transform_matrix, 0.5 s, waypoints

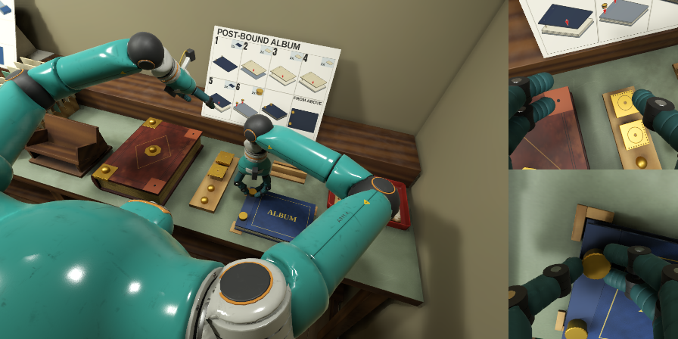R 446 -137 44, 0 0 -100, 28 -96 0, 16, tips 0 -16 146, 12 17 146, -12 16 146. L 561 71 243, 59 -18 -79, -30 -95 0, 66, tips 0 42 145, 12 -41 147, -12 -41 146. Base. Camera -60 -245 676, 68 14 -72, 28 -96 7
right matrix: 0.961 0.275 -0.003 0.446 0.275 -0.961 -0.002 -0.137 -0.004 0.001 -1.000 0.044; gripper: 0.016; thumb: 0.000 -0.016 0.146; index: 0.012 0.017 0.146; middle: -0.012 0.016 0.146
left matrix: 0.750 -0.301 0.590 0.561 -0.238 -0.954 -0.184 0.071 0.618 -0.002 -0.786 0.243; gripper: 0.066; thumb: 0.000 0.042 0.145; index: 0.012 -0.041 0.147; middle: -0.012 -0.041 0.146
base: 0.000 0.000 0.000

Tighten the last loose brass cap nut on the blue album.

right matrix: 0.677 -0.736 -0.001 0.446 -0.736 -0.677 -0.004 -0.138 0.002 0.003 -1.000 0.044; gripper: 0.000; thumb: 0.000 -0.003 0.140; index: 0.012 0.008 0.144; middle: -0.012 0.007 0.143
left matrix: 0.750 -0.301 0.590 0.561 -0.238 -0.954 -0.184 0.071 0.618 -0.002 -0.787 0.243
